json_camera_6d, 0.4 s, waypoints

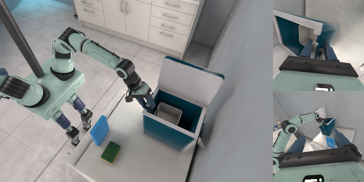R -467 -26 547, 96 -8 26, 22 81 -54, 94. L 59 68 786, 47 72 51, -75 3 66, 42. Camera 877, 3 -61 -79
{"right": {"position": [-0.467, -0.026, 0.547], "rotation": [0.168, -0.577, -0.799, 0.218, 0.812, -0.541], "gripper": 0.094}, "left": {"position": [0.059, 0.068, 0.786], "rotation": [-0.462, 0.695, -0.550, -0.750, 0.025, 0.661], "gripper": 0.042}}

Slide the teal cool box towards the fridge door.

{"right": {"position": [-0.468, -0.026, 0.547], "rotation": [0.167, -0.578, -0.799, 0.218, 0.812, -0.542], "gripper": 0.094}, "left": {"position": [-0.086, 0.005, 0.824], "rotation": [-0.458, 0.697, -0.552, -0.742, 0.042, 0.669], "gripper": 0.032}}
